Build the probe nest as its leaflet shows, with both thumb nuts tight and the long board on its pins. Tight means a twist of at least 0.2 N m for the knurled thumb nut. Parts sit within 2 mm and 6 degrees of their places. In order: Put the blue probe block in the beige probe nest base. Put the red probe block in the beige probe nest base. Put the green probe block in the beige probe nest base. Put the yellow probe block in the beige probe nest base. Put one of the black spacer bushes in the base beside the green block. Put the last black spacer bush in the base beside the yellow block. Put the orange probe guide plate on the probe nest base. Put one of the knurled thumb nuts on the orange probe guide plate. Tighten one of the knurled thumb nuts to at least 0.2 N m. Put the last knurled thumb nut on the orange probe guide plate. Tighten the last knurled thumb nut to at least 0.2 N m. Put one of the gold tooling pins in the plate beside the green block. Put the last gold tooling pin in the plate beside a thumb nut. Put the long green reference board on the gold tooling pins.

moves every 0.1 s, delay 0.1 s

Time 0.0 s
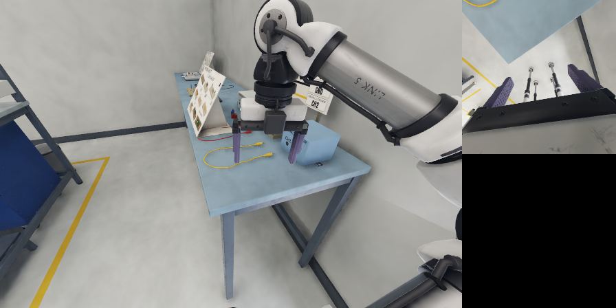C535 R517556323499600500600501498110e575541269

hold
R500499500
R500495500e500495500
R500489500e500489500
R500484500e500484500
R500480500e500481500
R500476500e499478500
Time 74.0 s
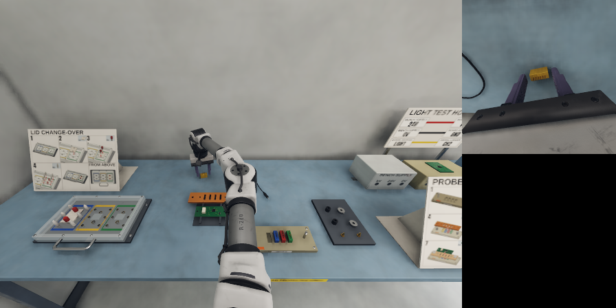C535 R463650415500600500403500474050e506584336

hold
R500500500500500500478
hold
hold
hold
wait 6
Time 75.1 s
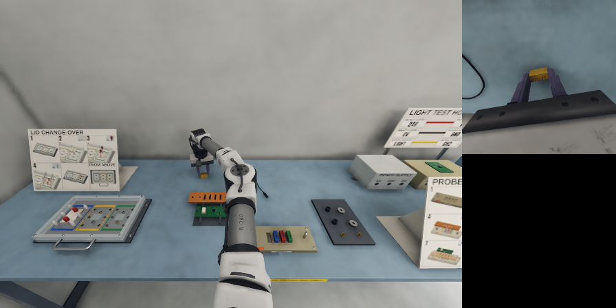C535 R463650415500600500403500474035e506585336

R500499500
R500493500
R500487500500500500490
R500479500
R500473500
R499473500
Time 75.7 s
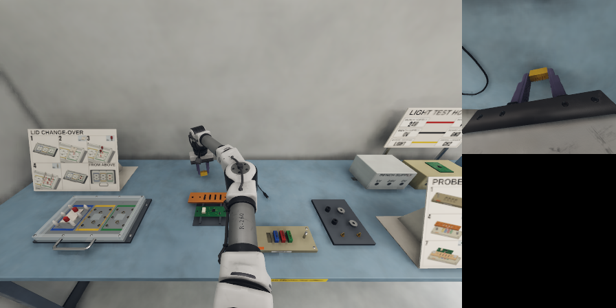C535 R463645415500600500403500474035e506582336

R500479499
R500486500
R500492500
R499496500
hold
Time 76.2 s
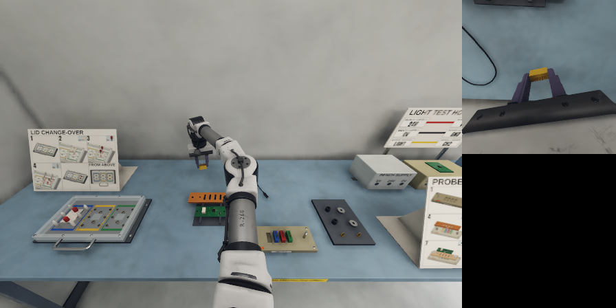C535 R462635415500600500403500474035e506577336

hold
hold
hold
R501500500
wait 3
R505500494500497500500
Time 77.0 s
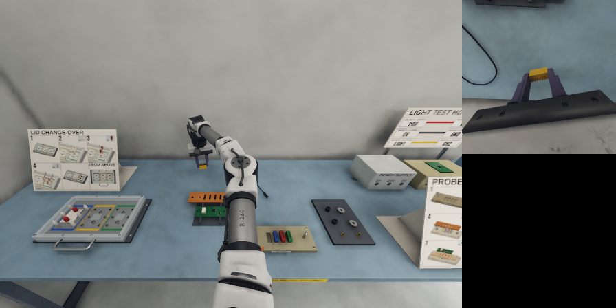C535 R463634415500600500403500474035e506577336

R512500486500494500500
R521499476500490500500
R528499467499486500500
R534499459499482500500
R538499455498480500500
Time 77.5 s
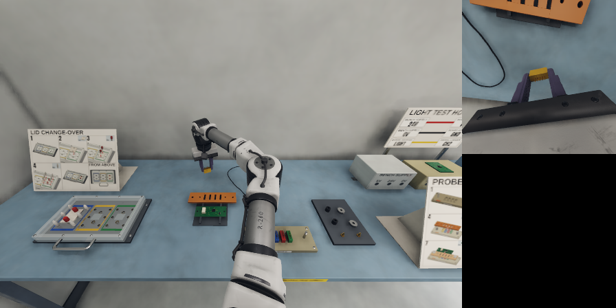C535 R471634406500600501408501461035e524575332

R540499453498479500500e558502472
R539499452499479500500e555502468
R539499452499479500500
R540498453498479500500
R540499453498480500500
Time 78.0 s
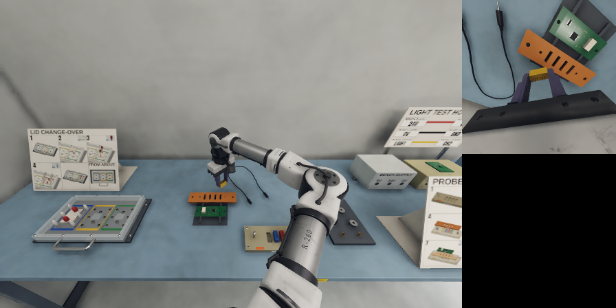C535 R491633381500600501430501429035e555574316

R539499453499479500500
R539498453499479500500
R540498453499479500500
R540499453499479500500
R539499454499480500500
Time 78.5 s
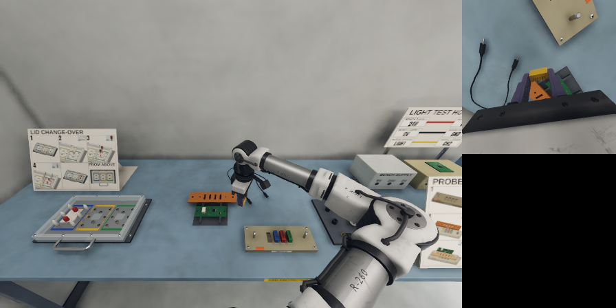C535 R513632356500600501461501408035e576573291

R535498458499481500500
R532499463499483500500
R526501470499486500500e511506459
R520503477499489500500e507509469
R512509486499493500500
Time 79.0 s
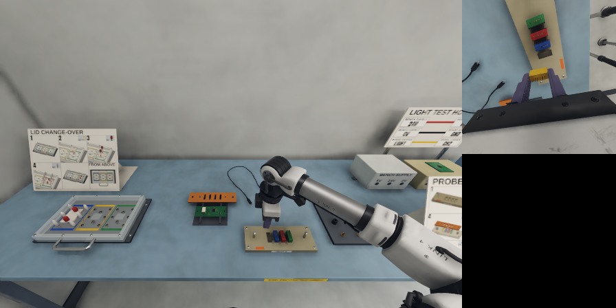C535 R530632334500600501493501400035e587575263

R506515494
R502515498
R500510500
R500505500
hold
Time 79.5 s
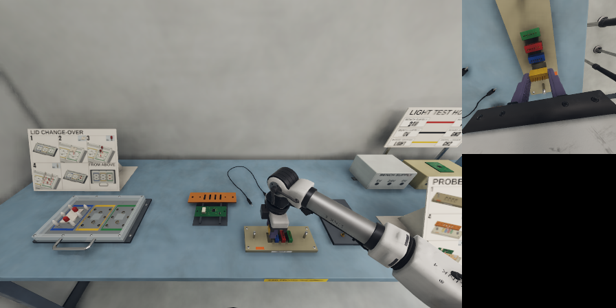C535 R534638330500600500500500400035e588580258

R500501500
R500501500
hold
hold
hold
R499505501
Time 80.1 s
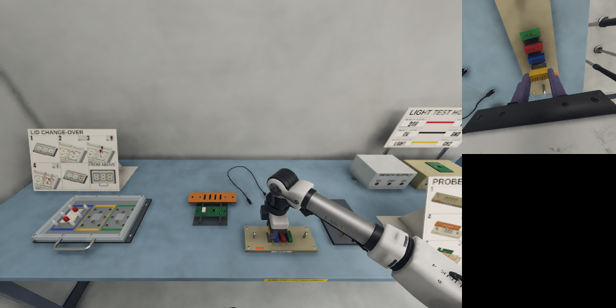C535 R534639330500600500499500400035e588580258

R498510501
R498512501
R499512500
R500509500
R501505500
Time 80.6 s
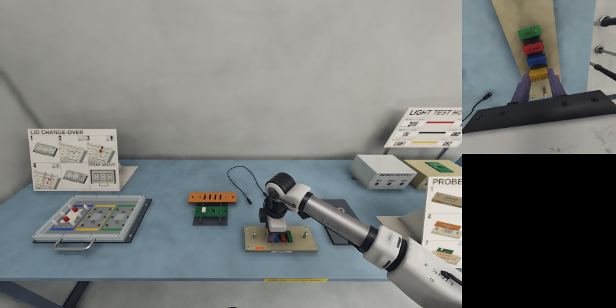C535 R533643331500600500499500400035e588582259

R502504500
R503505499
R502505499
R501506500
R501506501
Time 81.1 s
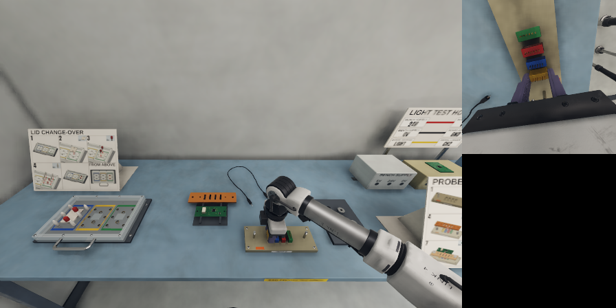C535 R534646330499600500500500400035e588584258

R501505500
hold
hold
R501503500499499499514
R501503500499499499511
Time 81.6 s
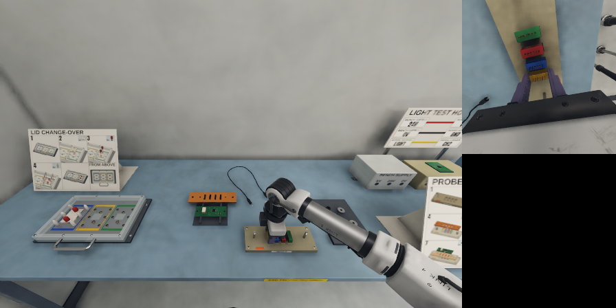C535 R534647331499600501499501400035e588584258

hold
hold
R500503500500500500500
hold
hold
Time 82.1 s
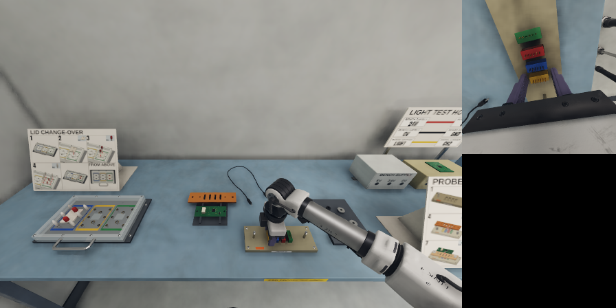C535 R534648330500600500500500400046e588584258

hold
hold
hold
R500491500
R501481501
R503473501
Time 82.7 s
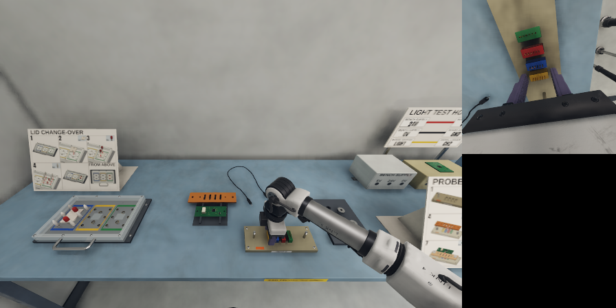C535 R534645330500600500500500400046e588584258

R508470502500500500484
R520477505
R533487508
R546495510e501502486
R554499513e501505488
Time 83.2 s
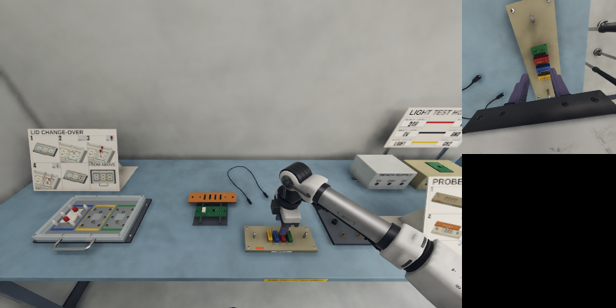C535 R545634333500600500500500400035e588577254

R558500514
R559500514500500499500
R560500513
R559500513
R555500513
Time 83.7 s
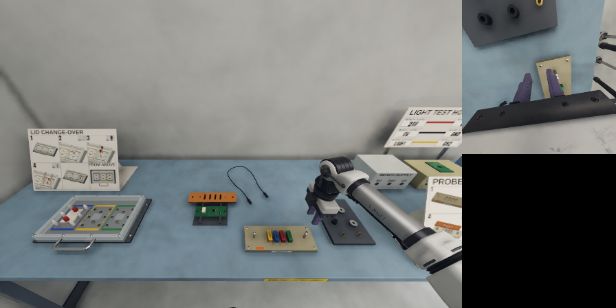C535 R576634340499600500500500400030e589579250

R550500512
R542501510
R532503508
R520509505
R509514503
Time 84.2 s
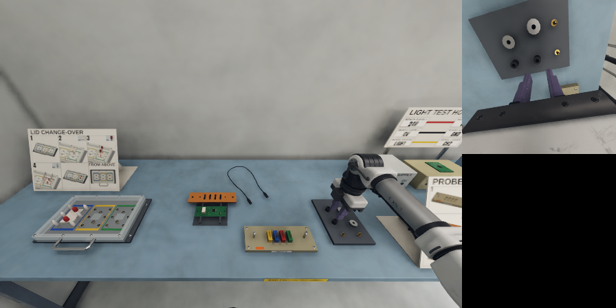C535 R599635345499600500500500400030e588579255

R503513501
R500509501
R500505500
R500503500
hold
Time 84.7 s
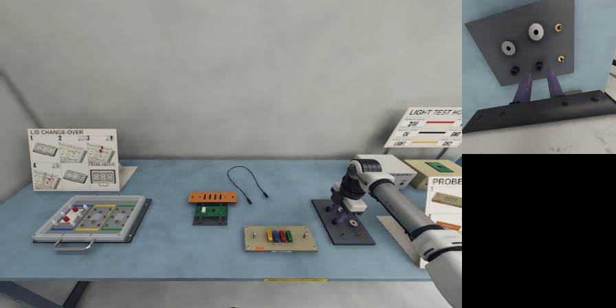C535 R600640345500600500500500400030e588581256

R500501500
hold
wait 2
R502506499
R504512499
R504515499
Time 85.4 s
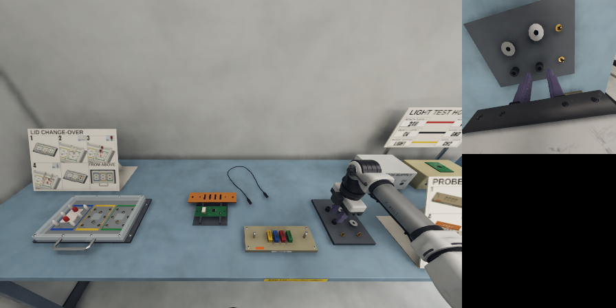C535 R600641345500600500500500400030e588582255

R502516500
R500513500
R500508500
R500503500
R500501500
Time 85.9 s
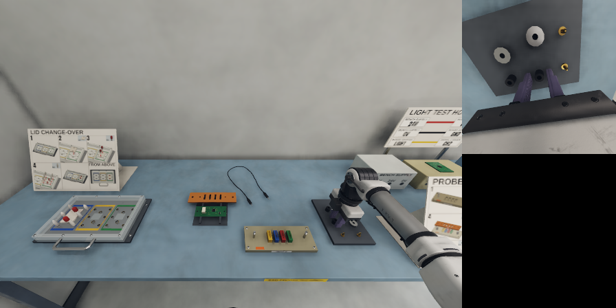C535 R601648345500600500500500400030e588585255

R500500500500500500481
hold
hold
hold
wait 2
R500499500
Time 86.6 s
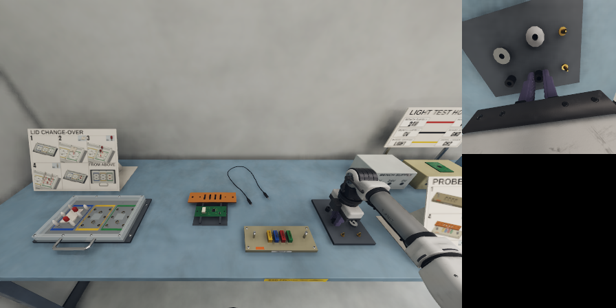C535 R601649345500600500500500400016e588586255

R500492500500500500494
R500483500
R500476500
R500474499
R500480500
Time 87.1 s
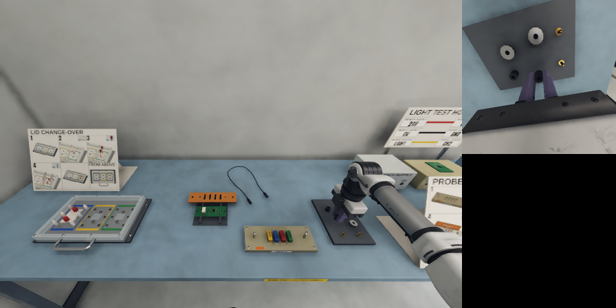C535 R601641345500600500500500400016e588582255

R500488500
R499494500
hold
R500500500
Re500503500
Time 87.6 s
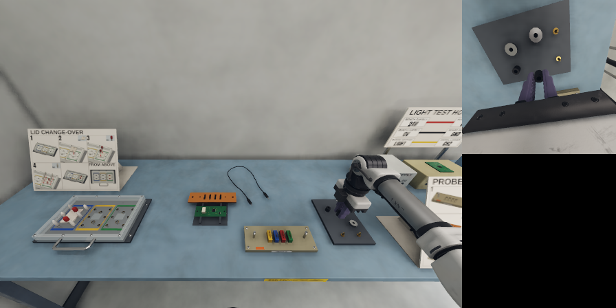C535 R601636345500600500500500400016e588579255

hold
hold
R492499497
R482498493
R470496487
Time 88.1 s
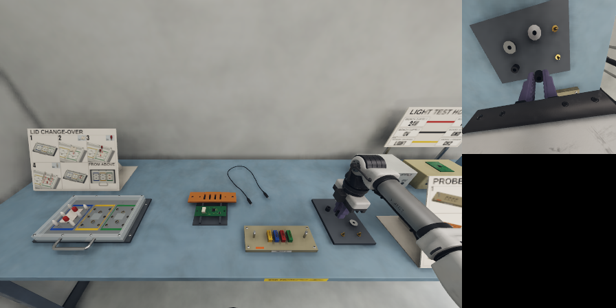C535 R599635344500600500500500400016e588579255

R459495482
R452494480
R450493479
R455494481e500500489
R463496485
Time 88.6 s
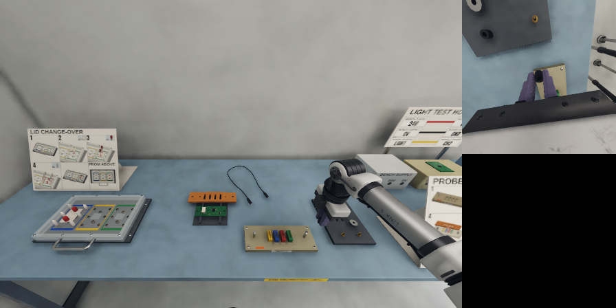C535 R576632335501600501500501400016e589577245

R474501489
R483504493
R491506497
R497507499
R500505500
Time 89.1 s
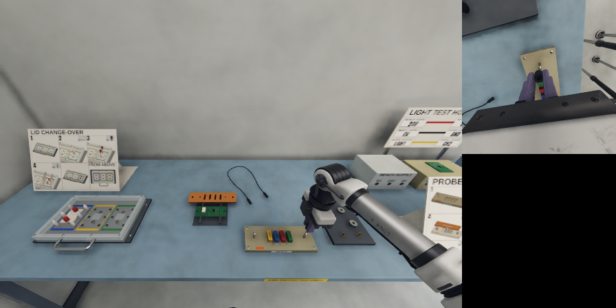C535 R566634330500600500500500400016e589578243

R501503500
hold
R500501500
hold
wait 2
R499503500
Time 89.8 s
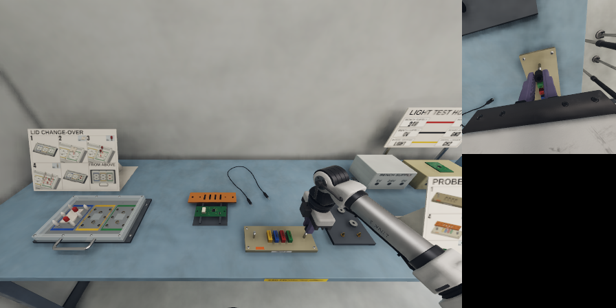C535 R566635330500600500500500400016e589579243

R497505499
R498505499
R501504500
R502504500
R502505499
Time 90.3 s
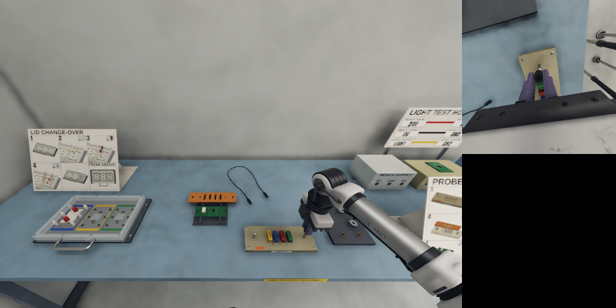C535 R565637330500600500500500400016e589580243

R501505499
R500504500
hold
hold
hold
R500504500
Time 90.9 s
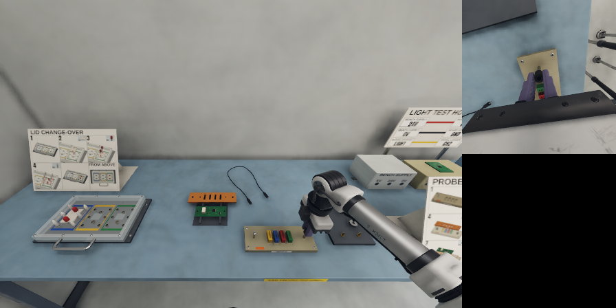C535 R566639330500600500500500400016e589581243

R500508500
R500507500
R500505500
hold
R500501500
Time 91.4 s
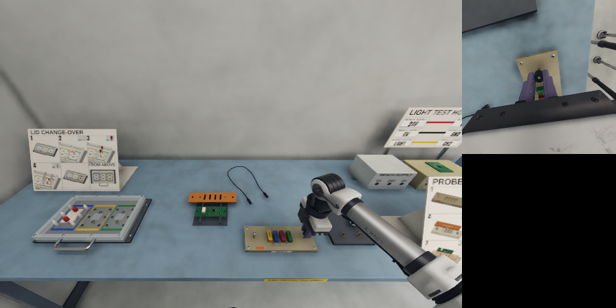C535 R566642330500600500500500400016e589582243

hold
hold
R500505500
R500511500
R500512500
R500510500
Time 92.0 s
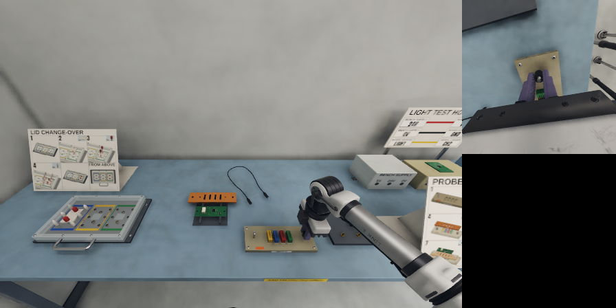C535 R566645330500600500500500400016e589584243

R500507500
R500504500
R500502500
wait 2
R500502500500500500515
R500502500500500500512
hold
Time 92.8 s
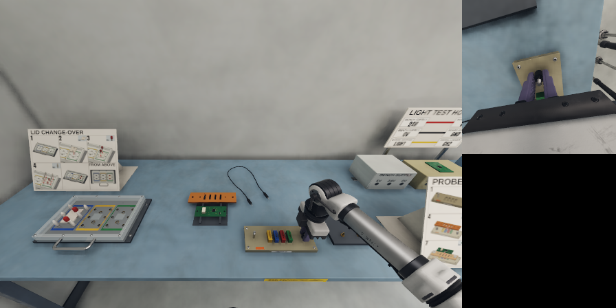C535 R566648330500600500500500400016e589585243

hold
hold
hold
hold
hold
R500490500
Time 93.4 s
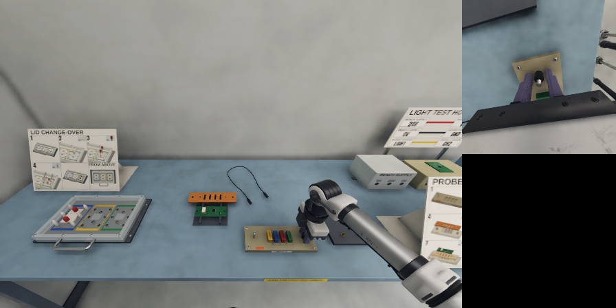C535 R566648330500600500500500400028e589585243

R501479500
R502470501
R505467504500500500505
R514474512
R524486521
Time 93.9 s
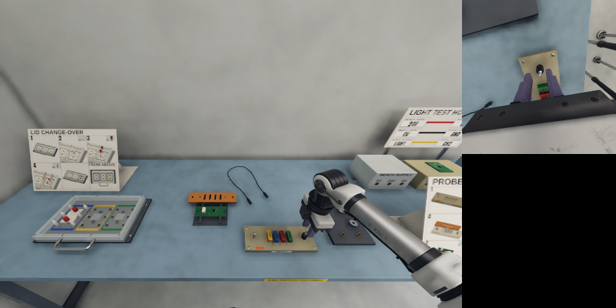C535 R567636331500600500500500400028e589579243

R536495531
R545500538500500500505
R548503540500500500497
R546503539
R540502534500500499500
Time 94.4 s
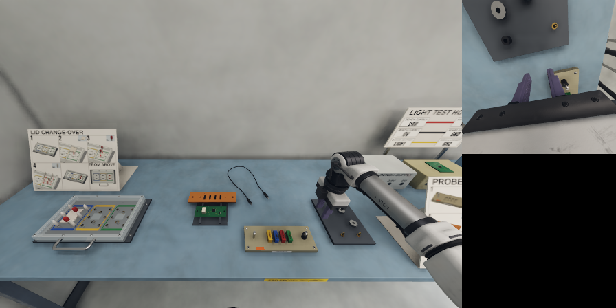C535 R586633347499600500500500400033e588578257

R533503527
R522510518
R513516510
R506515504
R502511501
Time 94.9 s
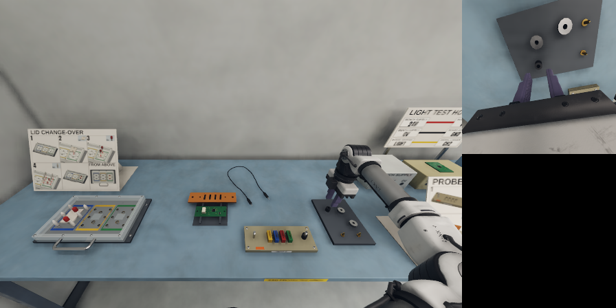C535 R601637360499600499500499400030e585580271

R500507500
R500504500
R500502500
hold
hold
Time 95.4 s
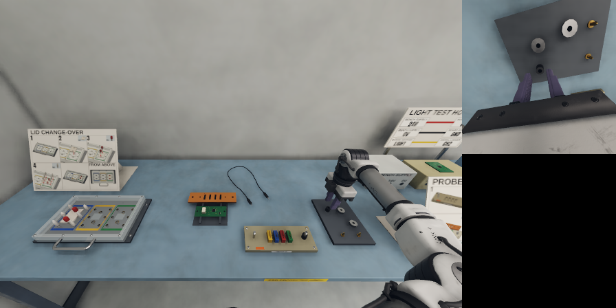C535 R602641360500600500500500400030e585581271

R500500500
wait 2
R500506499
R500512499
R500516499
R500516499
R500512499
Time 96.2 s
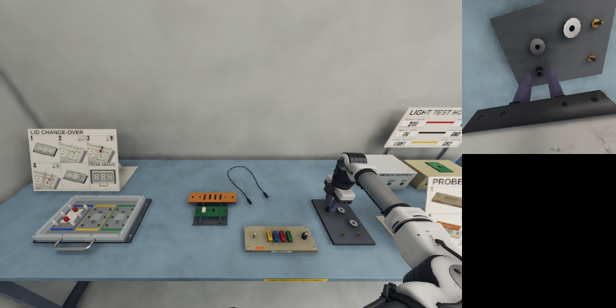C535 R602645360500600500500500400030e585583271

R500507500
R500503500
hold
R500500500
R500500501500500500481
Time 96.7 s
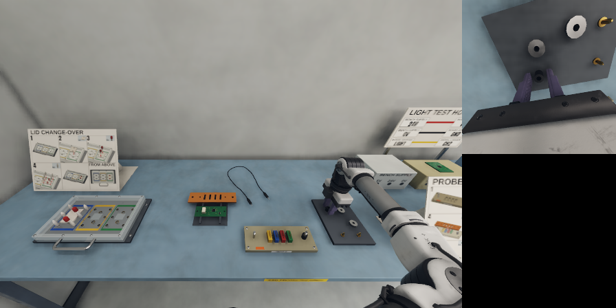C535 R602649359500600500500500400030e585585271

hold
R500500500
hold
hold
hold
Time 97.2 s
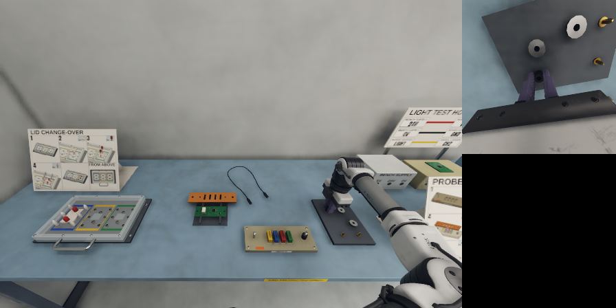C535 R602649359500600500500500400017e585585271

R500498500
R500491500500500500493e500500498
R500483500
R500477500
R500474500
R500480500500500500500
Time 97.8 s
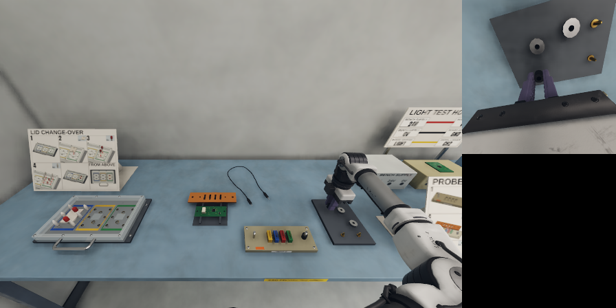C535 R602642359500600500500500400017e585583271

R500487500
hold
hold
hold
R491500496
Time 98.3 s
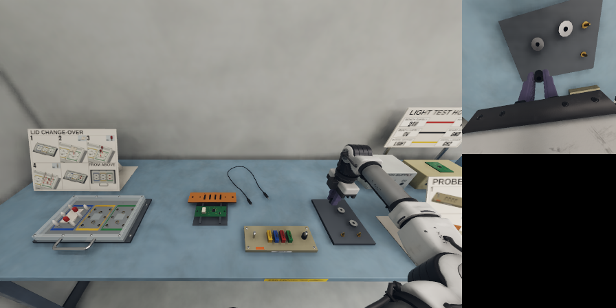C535 R602636359500600500500500400017e585580271

R479499492
R465498487
R454497483
R445497480
R440497479
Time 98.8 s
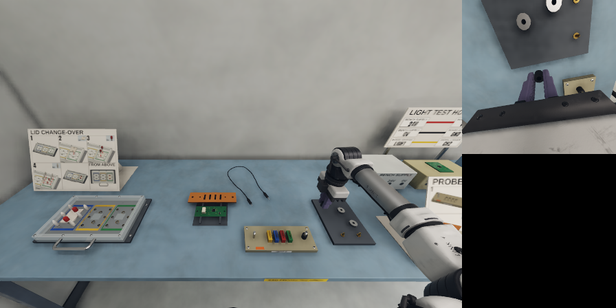C535 R588635354501600500500500400017e587579264

R439497478
R439497477
R438496477
R438496478e500501503
R439497478e499501508
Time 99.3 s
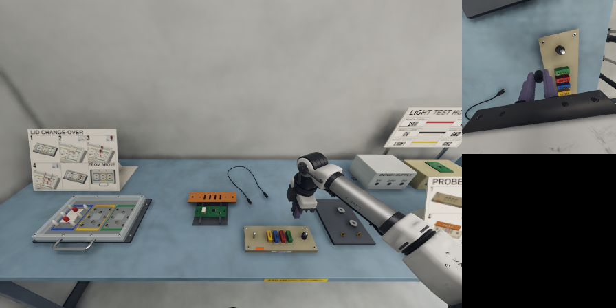C535 R556633343501600500500500400017e588577258

R441497479
R447497481
R454498484
R465500487
R476502491500500501500
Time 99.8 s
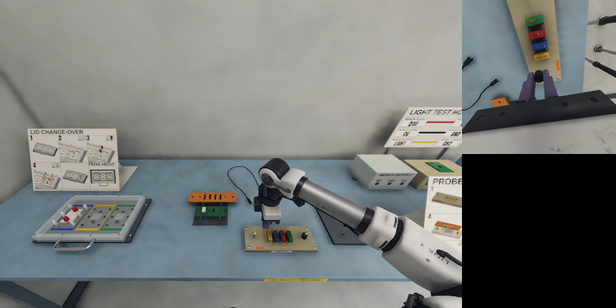C535 R526632332501600500500500400017e586575266

R487506496
R496508499
R499506500
R500504500
hold
